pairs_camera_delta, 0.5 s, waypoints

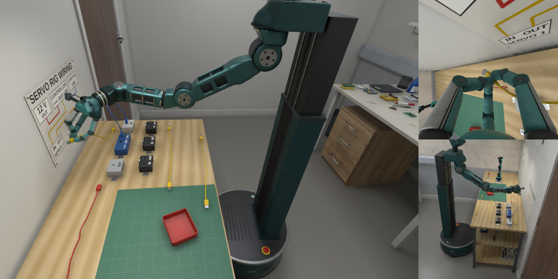R -499 -11 831, -48 88 -8, 38 29 88, 5, tips 0 3 141, 13 7 151, -13 8 151. Base. Camera 701, 6 -82 -57

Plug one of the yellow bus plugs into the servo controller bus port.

position x=+3 y=-37 z=-26 grip=+19 thumb thumb_x=+0 thumb_y=+0 thumb_z=+2 index index_x=-40 index_y=-19 index_z=-38 middle middle_x=+40 middle_y=-18 middle_z=-38 | base forward=+0 left=+0 turn_left=+0.0
